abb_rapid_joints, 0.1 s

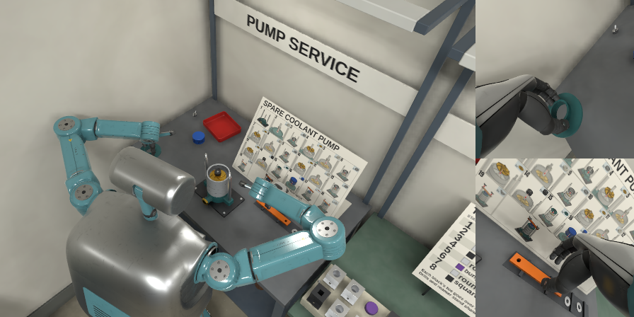R joints 124 51 -116 128 -123 79 -79, 511 -226 76, 0 0 -100, 95 -31 0, 42, tips 14 18 124, 24 75 125, 6 75 125. L joints 111 60 -96 125 63 -110 122, 482 337 100, 0 0 -100, -45 -90 0, 40, tips 15 -18 124, 23 -73 125, 6 -73 125. Torso joints 201. Base. Camera -255 -453 1240, 58 30 -76, 48 -88 3
T_ROB_R: MoveAbsJ [124.0,50.7,-115.8,127.8,-123.1,78.9,-79.2], vmax, fine, tool0;
T_ROB_R: g_MoveTo 41.8;
T_ROB_R: Set_thumb [14.4,18.4,123.7];
T_ROB_R: Set_index [23.6,75.4,125.1];
T_ROB_R: Set_middle [6.3,75.0,124.9];
T_ROB_L: MoveAbsJ [110.9,60.2,-95.9,124.6,63.0,-110.3,122.4], vmax, fine, tool0;
T_ROB_L: g_MoveTo 40.4;
T_ROB_L: Set_thumb [15.4,-17.7,124.3];
T_ROB_L: Set_index [23.5,-73.4,125.0];
T_ROB_L: Set_middle [6.3,-72.9,124.9];
Set_torso [201.2];
Set_base [0.0,0.0,0.0];

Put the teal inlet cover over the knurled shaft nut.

T_ROB_R: MoveAbsJ [121.2,51.8,-118.1,128.3,-128.2,75.8,-79.5], vmax, fine, tool0;
T_ROB_R: g_MoveTo 41.6;
T_ROB_R: Set_thumb [14.8,18.1,123.6];
T_ROB_R: Set_index [23.6,74.9,125.3];
T_ROB_R: Set_middle [6.3,74.5,124.8];
T_ROB_L: MoveAbsJ [120.9,55.1,-101.4,130.9,71.0,-109.9,127.3], vmax, fine, tool0;
T_ROB_L: g_MoveTo 25.5;
T_ROB_L: Set_thumb [16.4,-33.7,121.2];
T_ROB_L: Set_index [22.6,-65.6,123.7];
T_ROB_L: Set_middle [6.3,-66.1,123.1];
Set_base [0.1,0.1,0.0];
